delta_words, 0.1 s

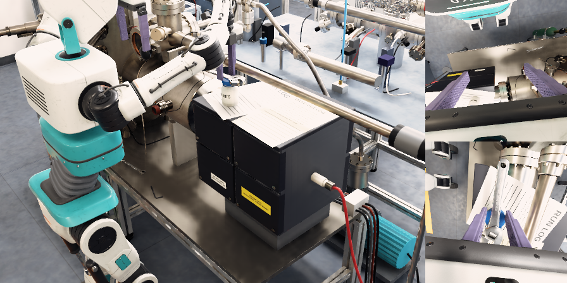R 7 736 1593, 0 100 0, 78 0 63, 43. L -287 582 1548, 0 100 0, -62 0 78, 128. Camera 1338, -3 54 84, 100 5 0

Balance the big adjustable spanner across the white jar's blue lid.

R up 10 tipaway 0 L right 0
